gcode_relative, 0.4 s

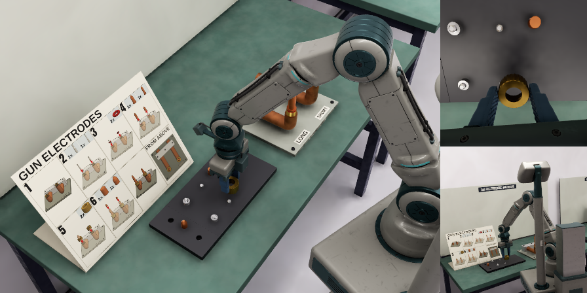R 425 264 898, 0 -1 -100, 39 -92 1, 41. Camera -264 745 1979, 55 -37 -75, -58 -82 -3

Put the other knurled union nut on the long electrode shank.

G91 G1 X23.7 Y-70.7 Z49.4 A0.7 B0.2 C41.3 S31.1
